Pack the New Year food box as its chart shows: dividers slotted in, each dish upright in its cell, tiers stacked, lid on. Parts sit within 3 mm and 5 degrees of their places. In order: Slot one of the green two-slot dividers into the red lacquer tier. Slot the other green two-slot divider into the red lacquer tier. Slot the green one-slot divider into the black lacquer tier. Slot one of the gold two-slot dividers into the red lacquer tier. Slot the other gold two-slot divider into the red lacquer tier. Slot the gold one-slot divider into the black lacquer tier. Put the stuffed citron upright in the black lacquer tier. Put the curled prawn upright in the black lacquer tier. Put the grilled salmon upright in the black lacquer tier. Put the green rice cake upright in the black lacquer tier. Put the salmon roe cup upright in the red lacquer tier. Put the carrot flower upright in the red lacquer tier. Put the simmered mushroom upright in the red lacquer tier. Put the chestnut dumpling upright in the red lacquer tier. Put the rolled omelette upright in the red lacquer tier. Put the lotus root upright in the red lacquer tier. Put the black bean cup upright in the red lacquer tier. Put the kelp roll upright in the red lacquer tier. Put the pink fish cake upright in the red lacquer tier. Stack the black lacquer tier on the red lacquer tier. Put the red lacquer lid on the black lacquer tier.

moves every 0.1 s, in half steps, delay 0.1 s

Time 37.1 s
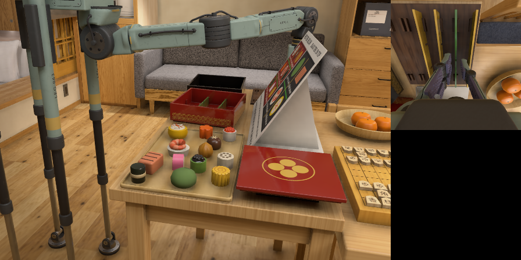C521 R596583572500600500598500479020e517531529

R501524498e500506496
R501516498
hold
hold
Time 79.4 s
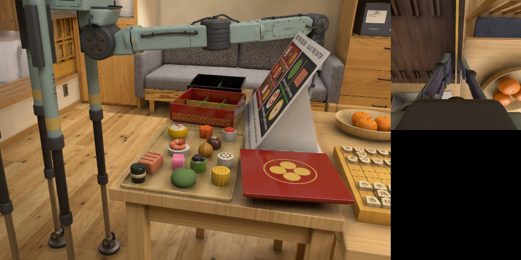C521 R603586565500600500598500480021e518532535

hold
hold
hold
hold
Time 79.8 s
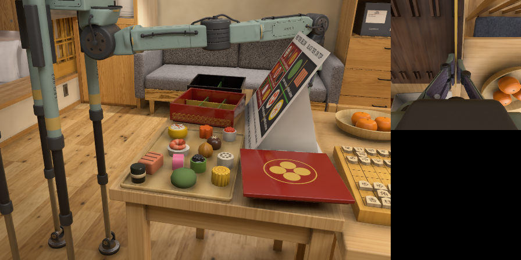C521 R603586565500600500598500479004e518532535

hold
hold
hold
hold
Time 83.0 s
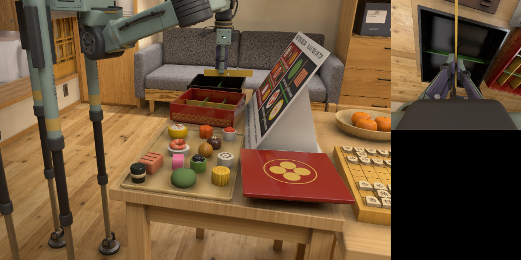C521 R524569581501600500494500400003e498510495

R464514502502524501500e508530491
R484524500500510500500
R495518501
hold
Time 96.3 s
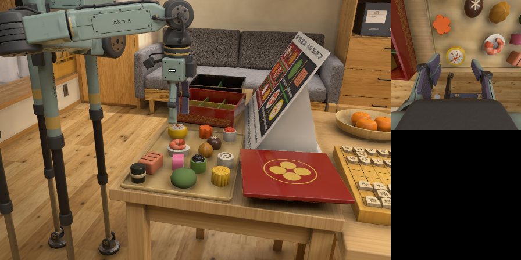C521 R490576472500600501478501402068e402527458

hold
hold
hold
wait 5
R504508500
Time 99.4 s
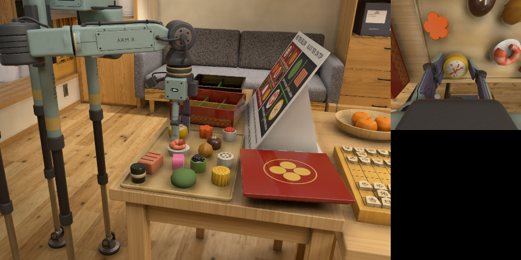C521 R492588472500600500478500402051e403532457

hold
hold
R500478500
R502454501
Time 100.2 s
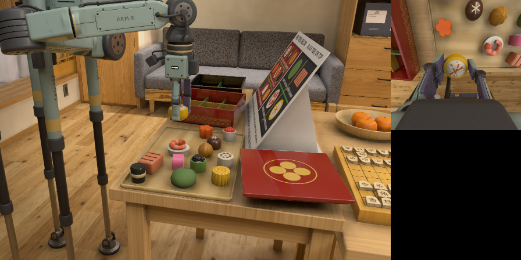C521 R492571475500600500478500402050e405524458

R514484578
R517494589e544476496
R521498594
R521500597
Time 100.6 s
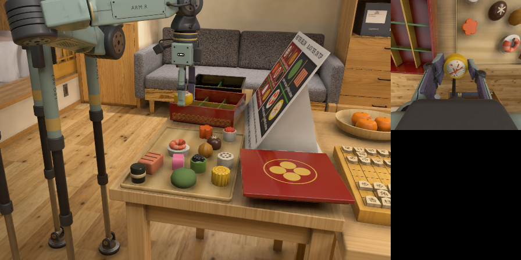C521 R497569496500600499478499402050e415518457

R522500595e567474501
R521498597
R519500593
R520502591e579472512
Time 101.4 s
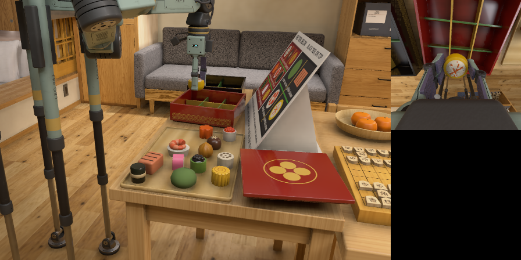C521 R505569534499600499478499402050e452510462

R518502595e607514536
R518502595
R516500594
R516500591e593512555
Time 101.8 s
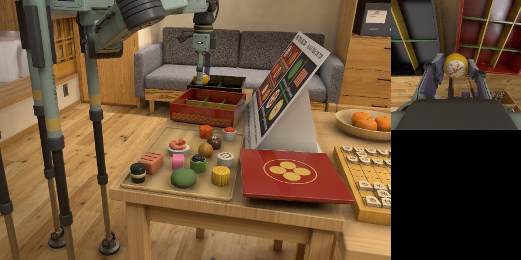C521 R509570555499600499478499402050e474509472

R517508585503498499500
R518518576
R511524548
R503530518
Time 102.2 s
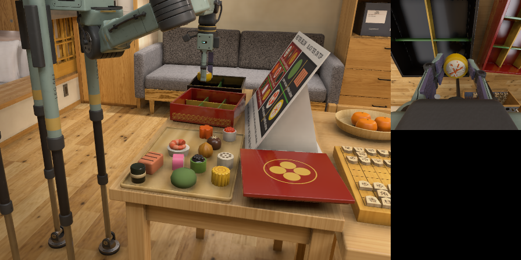C521 R512573570499600500479499402050e489512483

R501536503
R500538500500500500500
R498538499
R497536498
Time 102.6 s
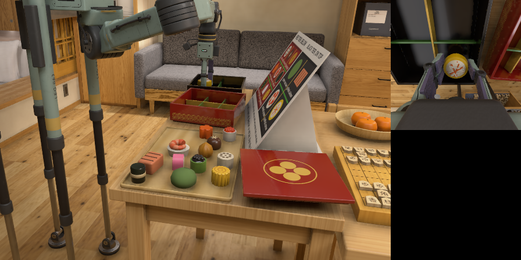C521 R512581571499600500479500402050e491516483

R499522497
hold
hold
hold
hold
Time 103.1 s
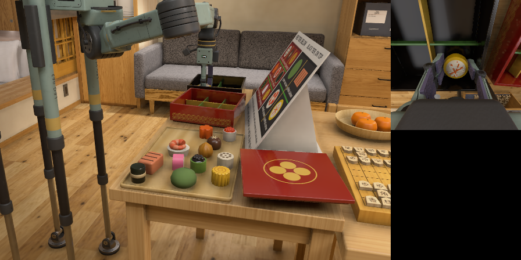C521 R512584570499600500479500402050e491517482

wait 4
R498502503
R496506507
R496510507
R498512503501500498500
hold
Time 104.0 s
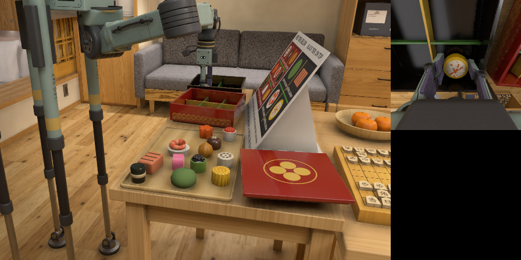C521 R511586571499600500479500402050e492518483

R498504499
hold
hold
R500500500498500499515
R500500500498500499507
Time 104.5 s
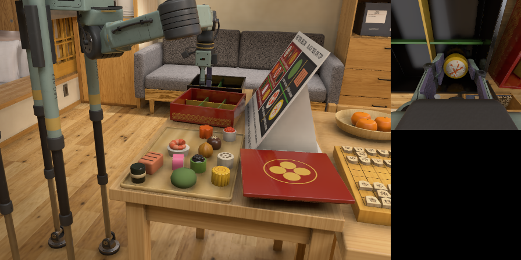C521 R511586571500600500479500402050e492518483

hold
hold
hold
hold
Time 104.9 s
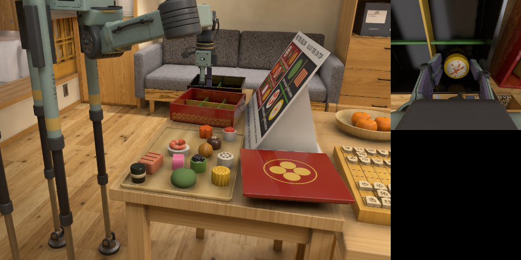C521 R511587571501600500479500402060e492518483

hold
hold
hold
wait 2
R500476500
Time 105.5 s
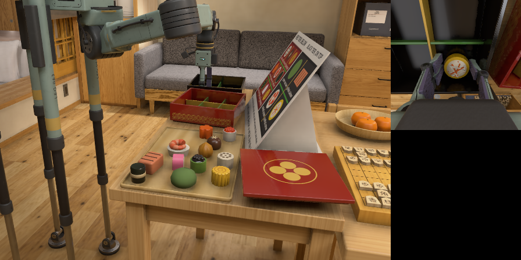C521 R511586571501600500479500402057e492518483

R500450500e488474500
R499432495502502501500
R498430485499506502500
R494452455499510502500
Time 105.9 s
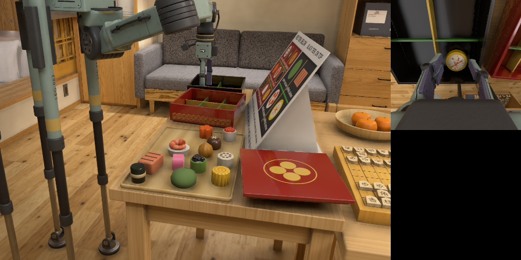C521 R511575570500600500478500402057e488513482

R490480424500512500505e434500442
R485498407500512500500
R482500401499512502500
R485502405499510502497e409522441
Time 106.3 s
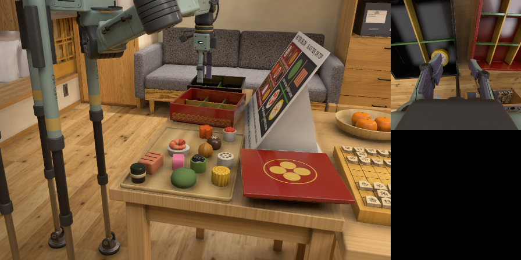C521 R508571554500600500470500405062e472515469

R486504403500512500500
R486502403500512500500
R487500406499510502500e412518464
R488502404497512501500
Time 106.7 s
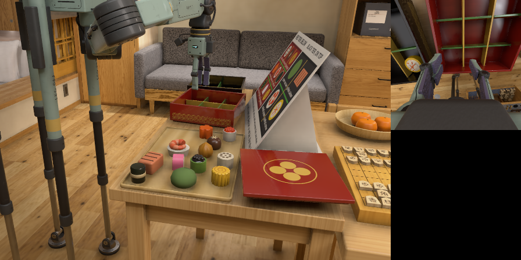C521 R505571533500600501462501408060e451521458

R487504406497512501503
R486504403499512502500
R488502407500510500503
R488500407498510499500e420508497
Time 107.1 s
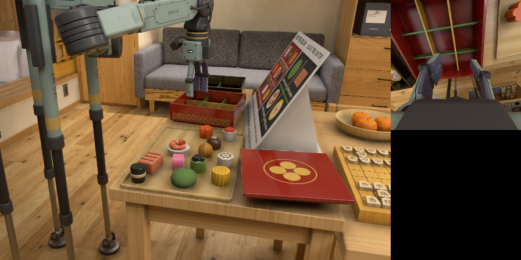C521 R502572510500600501453501412064e432527454

R487498406497512501500e420474506
R486498403499512502500e425474509
R488498404500512500500
R489500402498512499505
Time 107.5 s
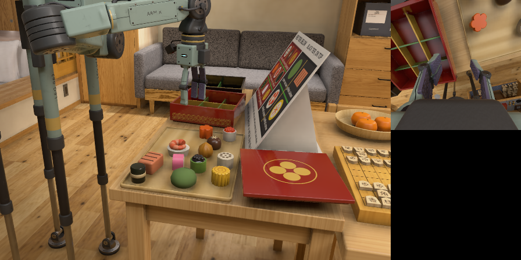C521 R499572492500600501447501415064e416525455

R488498404497512501503
R486498403497512501500e464504506
R487502406500510500500
R486504403500510500500e473500507
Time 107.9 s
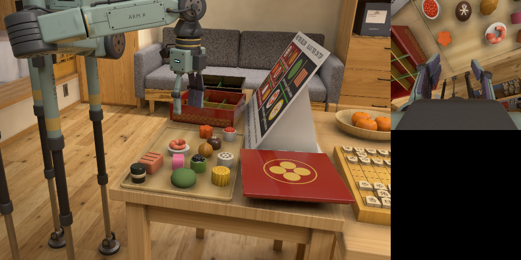C521 R496571468500600501439501421067e408527456

R485506405497512501500e475476511
R486512415497510501500e480476509
R488522430498508499505
R495534457498506499500
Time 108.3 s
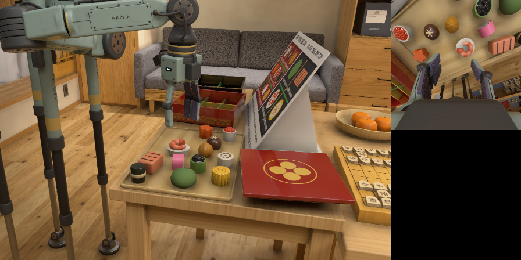C521 R493574452499600501434500425067e404525458

R500538484
R501536498497500501496e498512499
R501532503
R502528501
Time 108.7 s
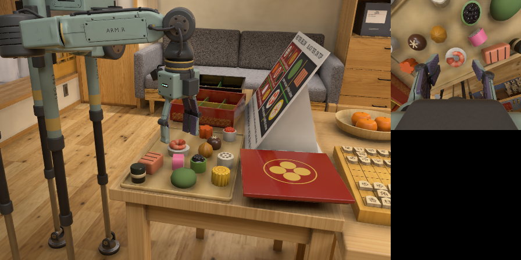C521 R492581448499600500432500426069e403529457

R500526500
R500528500
R500526500
R500516500
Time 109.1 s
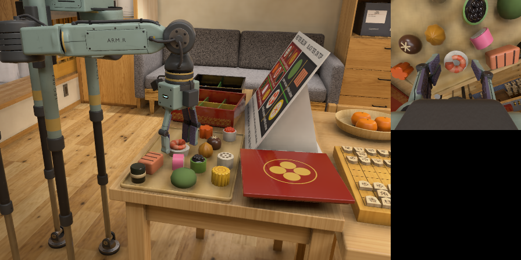C521 R493587448499600500432499426069e403532457

hold
hold
hold
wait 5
R500500500500500500482
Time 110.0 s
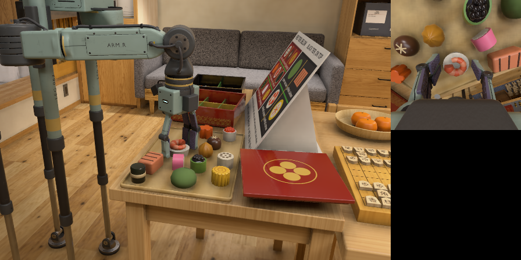C521 R492589448499600500432499426069e403532457

hold
hold
hold
R500500500500500500497
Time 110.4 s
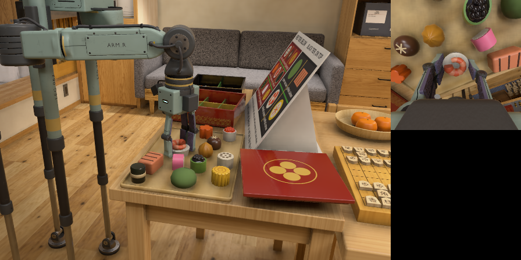C521 R492589448499600500432499426052e403532457

hold
hold
hold
R499476502e499484502
R499450502
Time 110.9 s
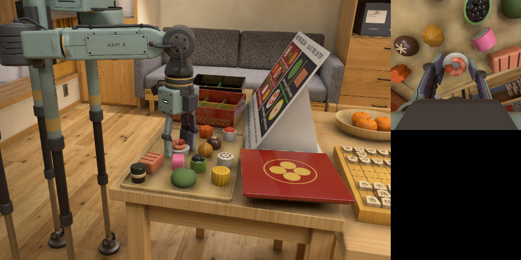C521 R492587448499600500432499426052e403531457

R499426502501496498500
R501418505501492498500e504458505
R505436531500492500500
R510458562499490502500
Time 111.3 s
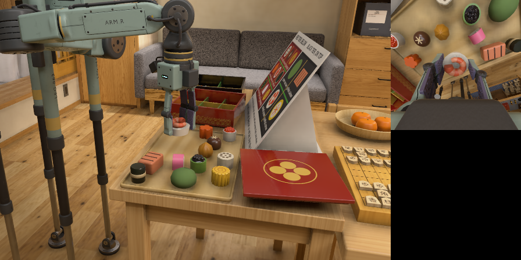C521 R493571451500600500436500424052e403523458

R513486583502490501500e514486499
R518496595502490501500
R518500599500490500500
R517500601500490500500e530488497
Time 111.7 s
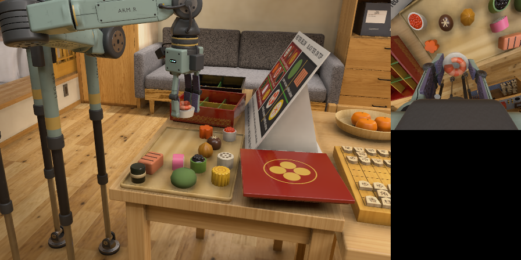C521 R496569470500600500442499419052e408521457

R515498600503490499500
R515496600503490499500
R515496595502492501500e546480497
R514498597502490501500
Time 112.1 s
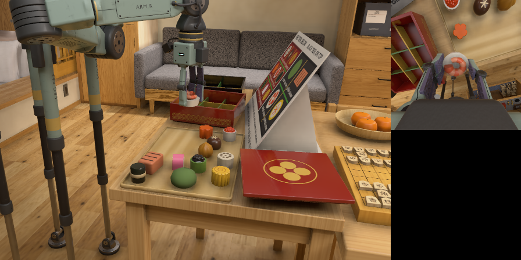C521 R499569492500600500447500415052e417517457

R514498597500490500500
R514498602501490498500e565476504
R515500600503490499500
R514500597503490499500
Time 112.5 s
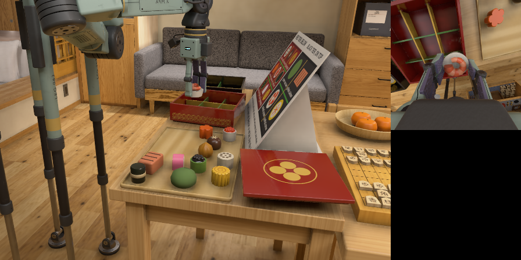C521 R502569513500600500454500411052e431512458

R515502600502490501500
R516502598502492501500e600504516
R518500599501492498500
R519498597501490498500
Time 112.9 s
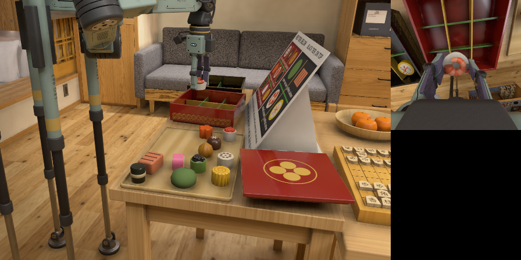C521 R506569534500600500460500408052e452510462

R517496601503490499500e606502540
R516498598503490499500e607518543
R516498598503490499500
R514498597500490500500
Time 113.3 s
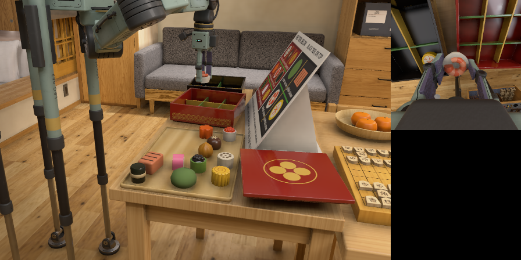C521 R509568556500600500467500406052e475510472

R513496599500490500500e591502571
R514498597501492498500e590520572
R515502600501490498500
R515504600501490498500
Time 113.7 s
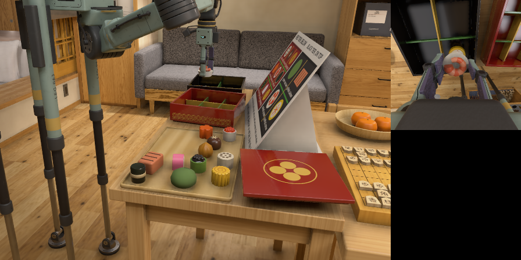C521 R512568577500600500474500403052e494511489

R514508590503492499500
R513516580503492499500
R511528548e525506543
R506536522
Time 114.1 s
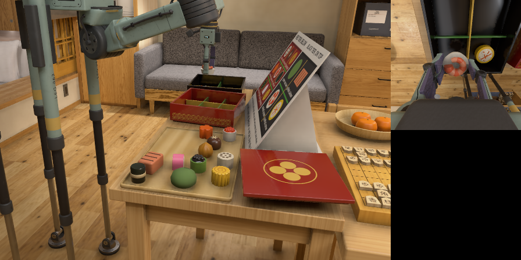C521 R515572594500600500479500402052e504512504

R502538504
R500538500
R498540499
R498536499
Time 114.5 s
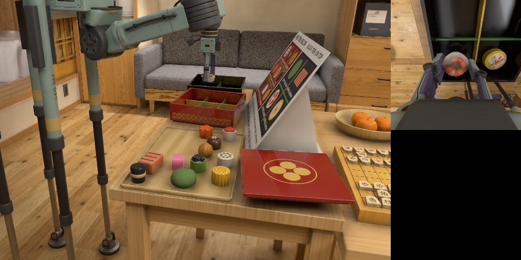C521 R515580594500600501479501402052e505516504

R500522500
hold
hold
hold
hold
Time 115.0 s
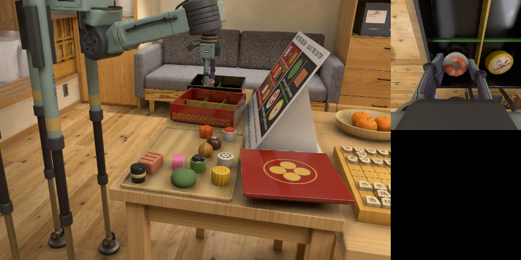C521 R515583594500600501479501402052e506517504

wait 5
R499506497499498502500
R500510496497496501500
R499512497
R498512499
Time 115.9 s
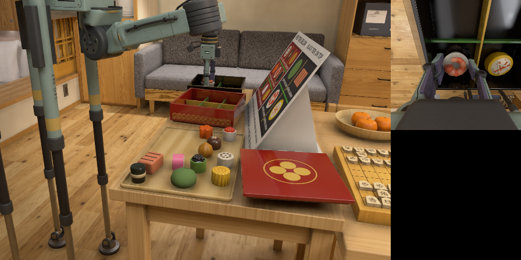C521 R515585594500600500481500402052e506518504

R500514500e500500500
R500512500
R500506500
hold
